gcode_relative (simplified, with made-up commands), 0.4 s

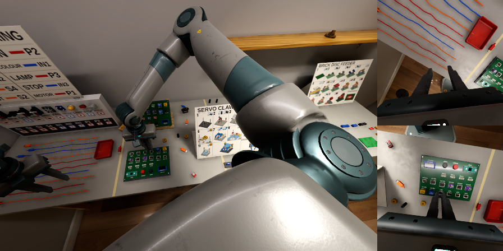R 472 -25 95, 0 -1 -100, 42 91 -1, 10. L 504 355 127, 0 0 -100, 27 -96 0, 50. Base. Head -33 54. Camera 117 -38 690, 49 -32 -81, -55 -84 0

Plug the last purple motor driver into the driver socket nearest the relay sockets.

T1 G91 G1 X-8.1 Y7.3 Z-16.6 A0.1 B-0.3 C0.5 S0.3
